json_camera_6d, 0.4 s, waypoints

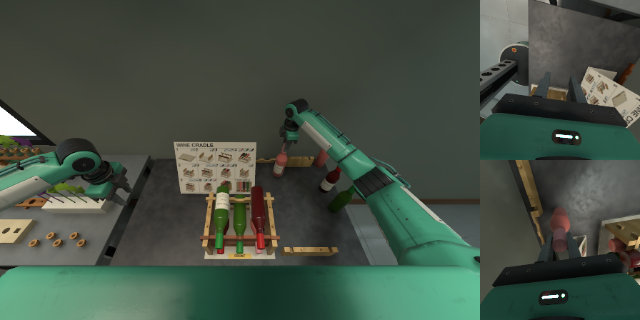R 225 -65 794, 0 65 76, 0 76 -65, 27. L -399 125 556, 0 65 76, -2 -76 65, 38. Base. Head 0 49. Camera 826, 0 -65 -76
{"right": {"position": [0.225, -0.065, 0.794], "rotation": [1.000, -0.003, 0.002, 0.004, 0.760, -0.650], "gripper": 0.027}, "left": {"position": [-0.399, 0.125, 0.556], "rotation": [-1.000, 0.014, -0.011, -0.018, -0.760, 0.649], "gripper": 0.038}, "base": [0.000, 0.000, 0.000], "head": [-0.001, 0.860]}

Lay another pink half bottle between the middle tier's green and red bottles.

{"right": {"position": [0.226, -0.065, 0.788], "rotation": [1.000, -0.003, 0.001, 0.003, 0.762, -0.648], "gripper": 0.000}, "left": {"position": [-0.398, 0.127, 0.553], "rotation": [-1.000, 0.014, -0.011, -0.017, -0.762, 0.647], "gripper": 0.038}, "base": [-0.066, -0.002, -0.011], "head": [0.001, 0.862]}
